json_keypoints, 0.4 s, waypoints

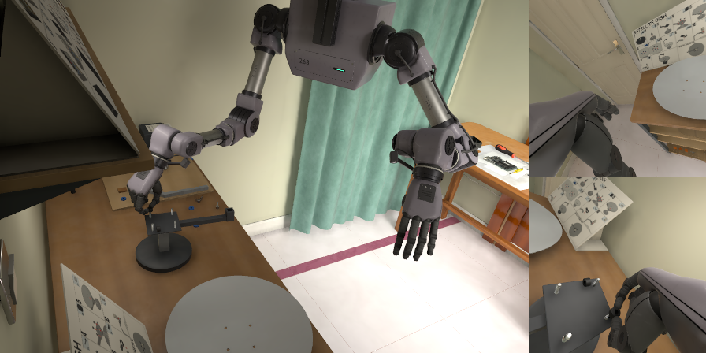R 595 -268 145, 0 0 -100, 100 -1 0, 3, tips 15 33 109, 22 58 110, 5 44 68, -11 41 60, -27 39 54. L 461 420 306, 0 0 -100, -98 -20 0, 96, tips 15 12 123, 26 -105 124, 5 -106 125, -16 -106 122, -40 -102 103. Base. Camera 1271 486 857, -76 -42 -50, -52 85 9
{"right": {"points": [595.1, -268.1, 264.8, 583.5, -268.1, 144.8, 606.5, -268.4, 144.7], "thumb": [15.5, 32.6, 108.7], "index": [21.8, 57.6, 109.7], "middle": [5.0, 43.7, 67.9], "ring": [-11.5, 40.8, 60.5], "little": [-27.4, 38.7, 54.2]}, "left": {"points": [460.7, 419.4, 425.7, 403.7, 408.5, 305.7, 517.4, 431.4, 305.6], "thumb": [15.0, 12.0, 123.1], "index": [25.9, -105.4, 124.4], "middle": [5.0, -106.2, 125.3], "ring": [-16.1, -106.4, 121.7], "little": [-39.7, -102.0, 103.2]}, "base": [0.0, 0.0, 0.000]}

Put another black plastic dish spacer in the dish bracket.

{"right": {"points": [597.2, -269.9, 256.1, 587.1, -269.9, 136.2, 607.1, -270.2, 136.1], "thumb": [16.2, 35.2, 107.9], "index": [21.8, 54.4, 108.5], "middle": [5.0, 43.7, 68.1], "ring": [-11.4, 40.1, 60.8], "little": [-27.1, 38.8, 54.1]}, "left": {"points": [460.8, 419.2, 425.7, 403.8, 408.3, 305.7, 517.5, 431.3, 305.6]}}
